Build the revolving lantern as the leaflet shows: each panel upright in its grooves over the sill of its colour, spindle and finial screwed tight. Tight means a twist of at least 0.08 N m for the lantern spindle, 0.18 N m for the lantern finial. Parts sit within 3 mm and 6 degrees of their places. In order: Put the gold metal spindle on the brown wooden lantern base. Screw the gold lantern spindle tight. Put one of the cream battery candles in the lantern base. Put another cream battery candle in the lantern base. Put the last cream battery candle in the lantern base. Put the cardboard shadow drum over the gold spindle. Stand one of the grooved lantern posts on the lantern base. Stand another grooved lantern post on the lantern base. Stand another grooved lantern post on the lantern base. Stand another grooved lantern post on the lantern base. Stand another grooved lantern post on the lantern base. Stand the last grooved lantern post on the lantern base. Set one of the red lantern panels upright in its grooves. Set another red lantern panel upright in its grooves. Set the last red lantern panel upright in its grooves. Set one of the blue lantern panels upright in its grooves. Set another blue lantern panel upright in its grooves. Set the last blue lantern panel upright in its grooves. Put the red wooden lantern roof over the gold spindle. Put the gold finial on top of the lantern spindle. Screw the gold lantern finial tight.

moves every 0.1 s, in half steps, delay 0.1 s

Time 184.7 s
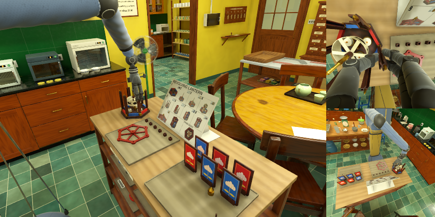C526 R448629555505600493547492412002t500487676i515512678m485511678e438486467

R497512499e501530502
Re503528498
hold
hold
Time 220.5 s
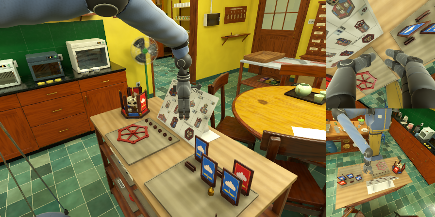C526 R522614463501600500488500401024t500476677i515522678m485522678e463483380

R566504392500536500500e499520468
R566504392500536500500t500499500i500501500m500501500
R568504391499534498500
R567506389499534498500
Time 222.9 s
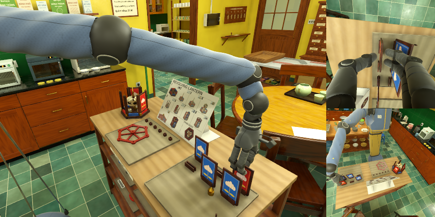C526 R570633391500600499420499441017t500480676i515520678m485519678e463512381

R489496498t500502501i500497501m500497501
Rt500504500i500496500m500495500
Rt500505500i500495500m500495500
Ri500495500m500495500
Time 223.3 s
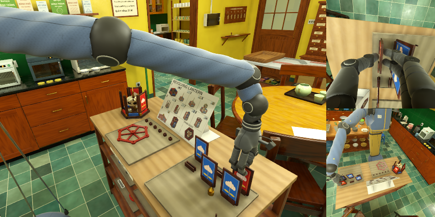C526 R570634391500600500420500441007t500485676i515515678m485515678e463512381

Rt500501500i500495500m500495500
R489494498t500504498i500497498m500496498
R489482498t500512494i500492496m500491496
R490468499t500520490i500487493m500486493
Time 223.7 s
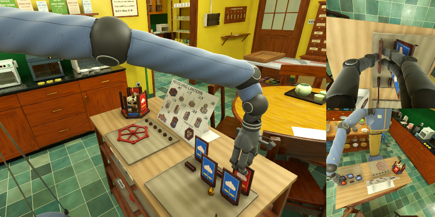C526 R570634391500600499420500441002t500486677i515511678m485511679e463512381

R490458499t500521490i500486494m500485493
R488460500i500486494
R488472500
Rt500519491
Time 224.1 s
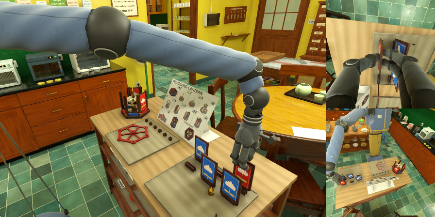C526 R571627391500600500420500441000t500489676i515511677m485511678e463506376

hold
R492498498
R492492498
R490474499
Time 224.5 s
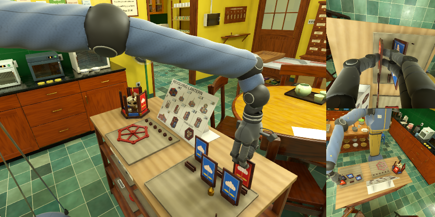C526 R570626391500600500420500441000t500489676i515511677m485511678e463505376

R486450504
R473424517
R458408531502500499500
R442406551501500497500
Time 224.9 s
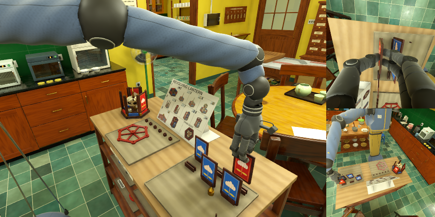C526 R569617393501600500419500441000t500489676i515511677m485511678e463497369

R430416566502502496500
R422430578503502498500
R418442583503502498500
R413454591503500498500
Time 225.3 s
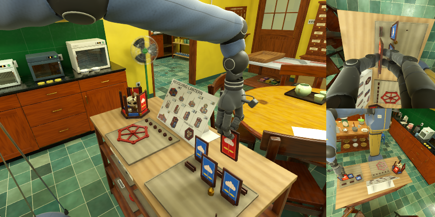C526 R555600405504600501419504442000t500489676i515511677m485511678e459484352

R411462592503500498500e494484487
R410468590505502497500e497484495
R409472591505502497500e499494498
R407476592505502497500e503498508
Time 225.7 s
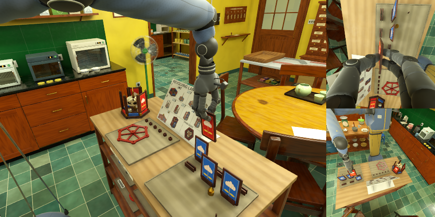C526 R538591424508600503419508442000t500489676i515511677m485511678e457479345

R406480595505502497500
R409482596505500497500
R408482594505500497500
R408484594504502495500e510494539
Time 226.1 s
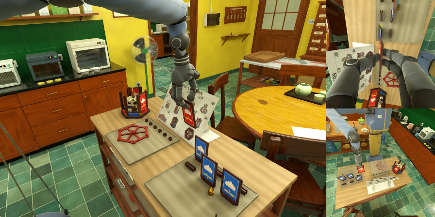C526 R518587444512599506419513444000t500489676i515511677m485511678e457478346

R408482594504502495500e511492543
R408480594504500495500e512490552
R407482592505500497500e511492555
R408482594505502497500
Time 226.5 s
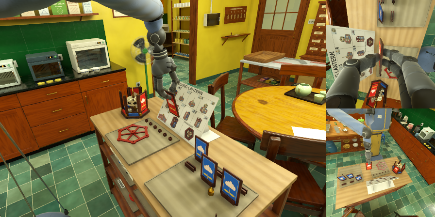C526 R499584464516598508419518445000t500489676i515511677m485511678e459475355

R409482591504502495500
R408482594504500495500e506468581
R408482594504500495500e502454586
R408480594504502495500e501464587
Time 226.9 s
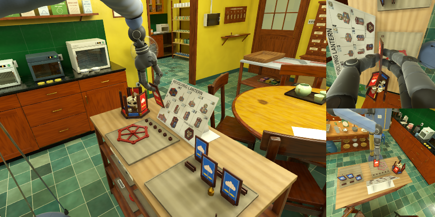C526 R481581483520597511419523446000t500489676i515511677m485511678e461471370

R407482592505502497500e500484590
R409480591505500497500e497486592
R409480591504500495500e487460606
R409482591504502495500e479454613
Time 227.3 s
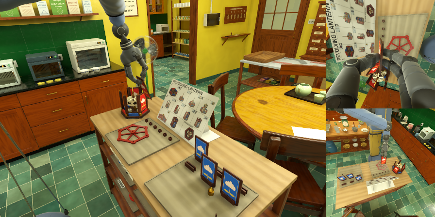C526 R461577503523596513419527448000t500489676i515511677m485511678e461464391

R408480594504502495500e476466612
R407482592504500495500
R409482591506500494500
R409484591506502494500e469494607
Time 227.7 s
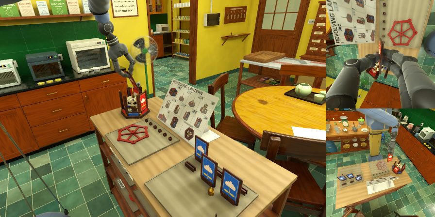C526 R442574523528595515420531450000t500489676i515511677m485511678e455455416

R409488591504502495500e460492616
R407496592504500495500e454498617
R409508591504500495500e448502616
R416526584504500495500e439490612
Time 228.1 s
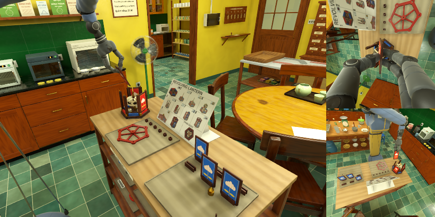C526 R424572542531593518420536452000t500489676i515511677m485511678e446453441

R429544571505500497500e443500597
R451564545505500497500e467532571
R473576522e488556545
R492566505
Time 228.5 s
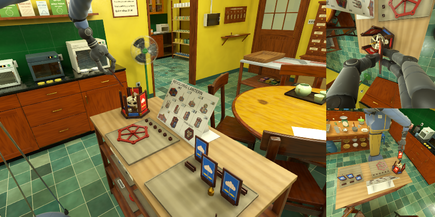C526 R409582557534592519421539453000t500489676i515511677m485511678e435454462

R497548499
R496524498
R494506499
hold
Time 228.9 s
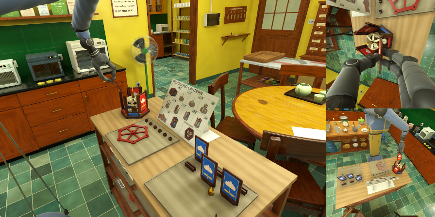C526 R408593558534592520421540453000t500489676i515511677m485511678e435462466

hold
R500500500497500502500
R503504498496502505500
R501504497
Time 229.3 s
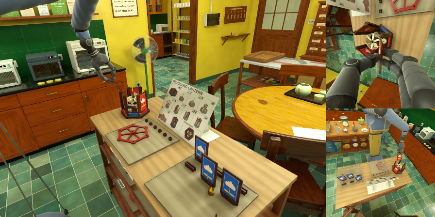C526 R408593558534592520421539453000t500489676i515511677m485511678e435462466

R497504499
R494504499
R494504499
R496502500498500501500
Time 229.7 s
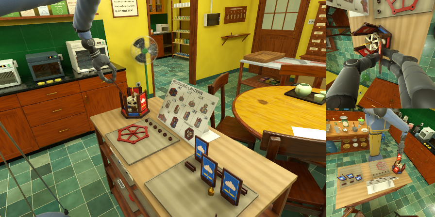C526 R408595558532593518420537453000t500489676i515511677m485511678e436463465

R497500502498500504500
R503496505495500510500
R511492507490500518500
R522490512486500523500
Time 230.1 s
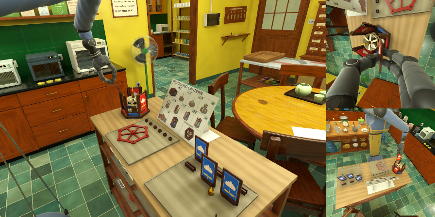C526 R408595558529594517419533452000t500489676i515511677m485511678e437464464

R530492517484500527500t500518491m500484492
R529494520483500530500
R529496520483500530500e499522510
R525500517486500526500e495522515
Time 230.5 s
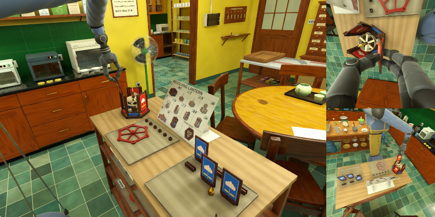C526 R414594561510599506414512450000t500489676i515511678m485510678e439467462

R521502515490500521500e493524519
R513502509493500511500
hold
hold
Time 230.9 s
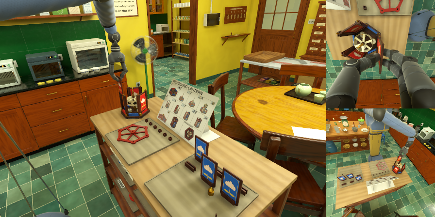C526 R419594564495600497414494449000t500489676i515511678m485510678e438471465

hold
R497516499t500516492i500487494m500486493
R498536501t500511495i500491496m500490495
R498558501498500501500t500508497i500493497m500492497
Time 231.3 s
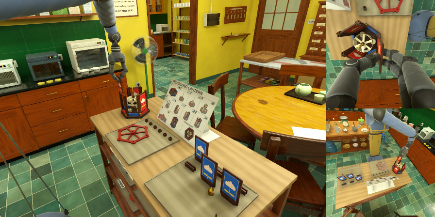C526 R419595564495600497414494449000t500489676i515511678m485510678e438471465

R497568502t500505498i500495498m500494498
R496576500t500504498i500496498m500495498
R496576500500500500500t500503499i500497499m500496498
R496576500t500502499e492550517
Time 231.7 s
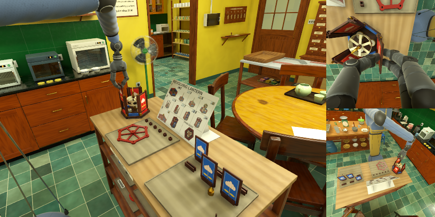C526 R419610564494600496414493449001t500488676i515512678m485511678e438481468

R496572500501500502500i500498500m500497499
R496556500t500502499i500498499
R497536499500500500500m500498499
R498518501t500501500
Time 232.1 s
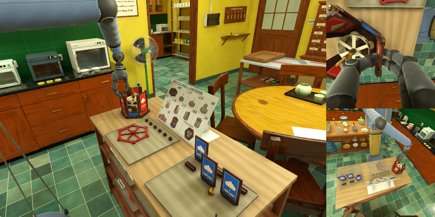C526 R419625564493600496414492449002t500488676i515512678m485511678e436491470

hold
Ri500499500
Rm500499500
hold
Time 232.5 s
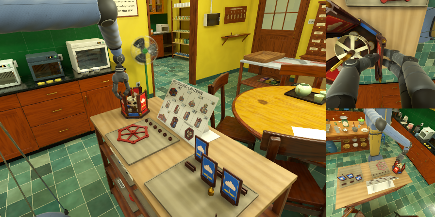C526 R419628564493600496414492449002t500487677i515512678m485511678e436493471

Rt500501500
Rt500499500i500501500m500501500
Rt500497500i500502500m500502500
Rt500496500i500504500m500504500
Rt500495500i500505500m500505500
Rt500494500i500506500m500507500
hold
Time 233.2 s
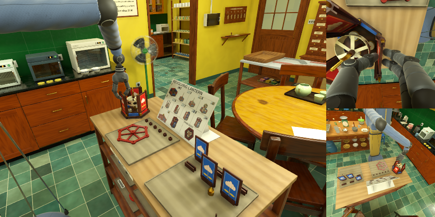C526 R419628564493600496414492449008t500484677i515515678m485514678e436493471

Ri500503500
hold
R497494499
R497476499
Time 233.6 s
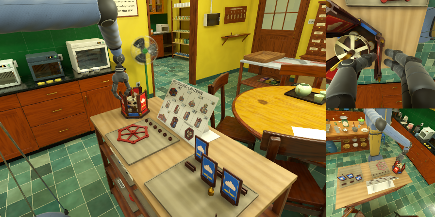C526 R419628564493600496414492449019t500478677i515520678m485520678e436493471

R497454499
R503432493
R514420481
R534424460
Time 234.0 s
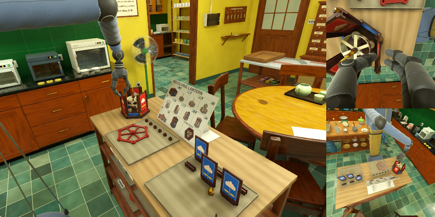C526 R419620564493600496414492449019t500478677i515520678m485520678e437487468

R553440438500498500500t500499500i500501500m500501500e534458441
R570462420e539468428
R579476412500498500500e541476419
R581492408
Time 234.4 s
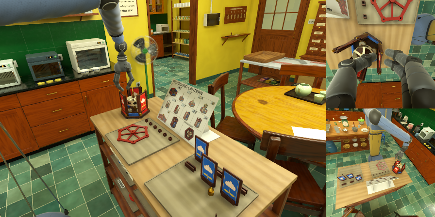C526 R430607552494600497415493448020t500478677i515521678m485521678e445477455

R581500408499498498500t500499500i500501500m500501500
R579506407499498498500
R579508407499498498500e530498420
R580510406499498498500e526500422
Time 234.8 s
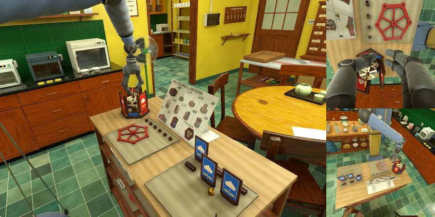C526 R448607532494600497415494447022t500477677i515521678m485522678e454475435

R580510406501498497500t500499500i500501500e523502421
R580510406501498497500e520504423
R581508408e517504425
R581508408499498498500e514506429
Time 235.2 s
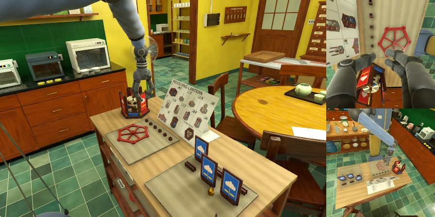C526 R464609514496600497416495446023t500476677i515522678m485522678e459474417

R581508408m500501500e513508430
R580510406501498497500e514528425
R580510406501498497500e512534419
R579512405
